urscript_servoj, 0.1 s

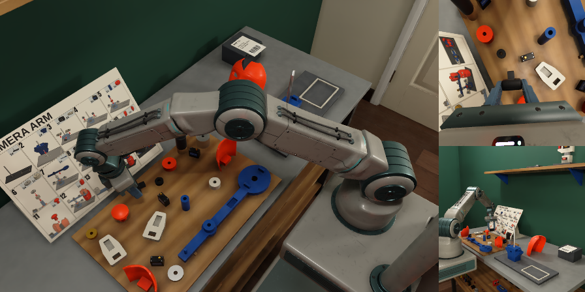R joints -36 57 1 62 -9 74 149, 577 336 79, -9 -24 -97, -94 33 1, 41. Torso joints 501. Base. Camera 50 613 946, 39 -49 -78, -78 -63 0
servoj([-0.6202, 0.9869, 0.0135, 1.0810, -0.1580, 1.2973, 2.5987])
rq_move(160)
set_torso([0.501])
set_base([0.000, 0.000, 0.0000])

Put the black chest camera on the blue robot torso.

servoj([-0.6203, 0.9812, 0.0135, 1.0785, -0.1575, 1.3053, 2.5978])
rq_move(183)
